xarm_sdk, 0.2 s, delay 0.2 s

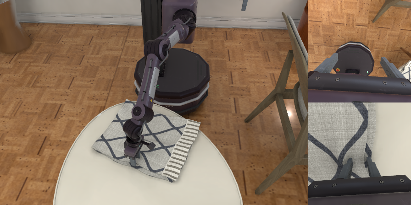R -116 -812 371, -2 -8 -100, -27 -96 8, 36. L 372 -49 765, 0 0 -100, 0 -100 0, 110. Camera 86 -1522 1489, -10 69 -71, 99 11 -3
right.set_servo_cartesian([-115.8, -812.2, 370.8, 175.4, -0.3, -15.7])
right.set_gripper_position(275)
left.set_servo_cartesian([372.3, -48.5, 765.1, -179.9, 0.1, 0.0])
left.set_gripper_position(850)

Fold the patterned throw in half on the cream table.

right.set_servo_cartesian([-115.6, -809.7, 368.2, 175.7, -0.1, -15.4])
right.set_gripper_position(185)
left.set_servo_cartesian([372.2, -48.8, 765.2, -179.8, 0.1, 0.0])
